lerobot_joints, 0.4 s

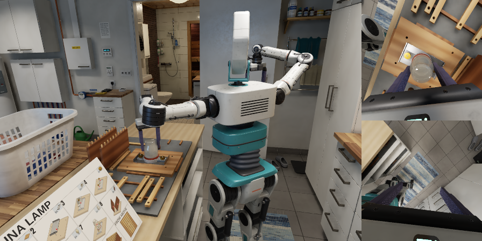R joints -7 122 33 104 -53 102 -150, 350 -368 319, 0 0 -100, 0 -100 0, 128. L joints 72 121 -71 135 -81 86 13, 208 457 108, 0 0 -100, 4 100 0, 76. Torso joints 409. Base. Camera -895 761 647, 86 -38 -33, -42 -91 -3
{"right_j1.pos": -7.4, "right_j2.pos": 122.0, "right_j3.pos": 32.8, "right_j4.pos": 103.9, "right_j5.pos": -52.5, "right_j6.pos": 102.2, "right_j7.pos": -150.5, "right_grip.pos": 100, "left_j1.pos": 72.5, "left_j2.pos": 121.5, "left_j3.pos": -71.1, "left_j4.pos": 135.3, "left_j5.pos": -81.1, "left_j6.pos": 86.1, "left_j7.pos": 12.8, "left_grip.pos": 59, "t1.pos": 408.6, "forward.pos": 0.0, "left.pos": 0.0, "turn_left.pos": 0.0}

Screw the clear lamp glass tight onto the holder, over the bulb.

{"right_j1.pos": -7.4, "right_j2.pos": 122.0, "right_j3.pos": 32.8, "right_j4.pos": 103.9, "right_j5.pos": -52.6, "right_j6.pos": 102.1, "right_j7.pos": -150.4, "right_grip.pos": 100, "left_j1.pos": 75.8, "left_j2.pos": 120.9, "left_j3.pos": -73.3, "left_j4.pos": 135.3, "left_j5.pos": -81.7, "left_j6.pos": 87.9, "left_j7.pos": -38.5, "left_grip.pos": 57, "t1.pos": 408.6, "forward.pos": -0.3, "left.pos": 0.0, "turn_left.pos": 0.0}
